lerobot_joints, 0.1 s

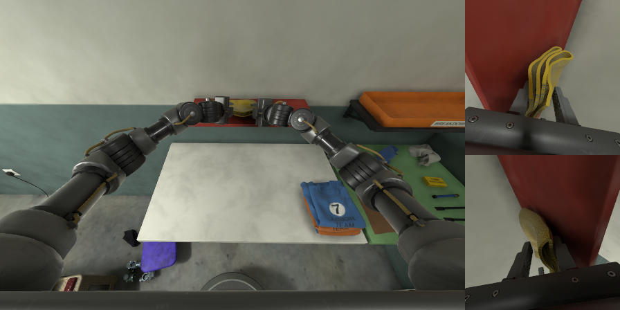R joints 59 20 -52 76 -28 -36 -11, 792 -96 1173, 82 37 -44, -49 4 -87, 36. L joints 68 11 -66 67 -25 -37 -6, 800 8 1174, 80 -36 -47, 49 -4 87, 36. Torso joints 921. Base. Head 0 49. Camera 129 0 1614, 66 0 -75, 0 -100 0
{"right_j1.pos": 58.6, "right_j2.pos": 20.3, "right_j3.pos": -51.9, "right_j4.pos": 76.4, "right_j5.pos": -27.6, "right_j6.pos": -36.3, "right_j7.pos": -11.0, "right_grip.pos": 33, "left_j1.pos": 67.6, "left_j2.pos": 11.2, "left_j3.pos": -66.1, "left_j4.pos": 66.9, "left_j5.pos": -24.8, "left_j6.pos": -36.6, "left_j7.pos": -5.6, "left_grip.pos": 33, "t1.pos": 921.1, "forward.pos": 0.0, "left.pos": 0.0, "turn_left.pos": 0.0, "pan.pos": -0.1, "tilt.pos": 48.6}

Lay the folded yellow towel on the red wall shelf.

{"right_j1.pos": 58.7, "right_j2.pos": 21.4, "right_j3.pos": -52.7, "right_j4.pos": 79.3, "right_j5.pos": -28.9, "right_j6.pos": -37.9, "right_j7.pos": -8.4, "right_grip.pos": 36, "left_j1.pos": 67.2, "left_j2.pos": 12.0, "left_j3.pos": -65.6, "left_j4.pos": 69.7, "left_j5.pos": -26.1, "left_j6.pos": -38.5, "left_j7.pos": -4.3, "left_grip.pos": 36, "t1.pos": 920.8, "forward.pos": 0.0, "left.pos": 0.0, "turn_left.pos": 0.0, "pan.pos": -0.1, "tilt.pos": 48.6}
